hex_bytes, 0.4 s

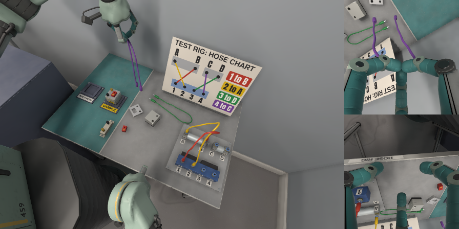R -73 635 44, -7 97 22, -59 -22 78, 65, tips 0 -40 146, 35 20 147, -36 21 147. L -136 388 521, 13 98 17, -89 4 46, 2, tips 0 9 134, 9 -3 134, -8 -5 134. Base. Camera 765, 8 88 47, 100 -9 0

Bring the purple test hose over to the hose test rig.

8008008008008008008AE8008008008008008008008008008F27627B4800800800FFF800800800800800800800800800800800800
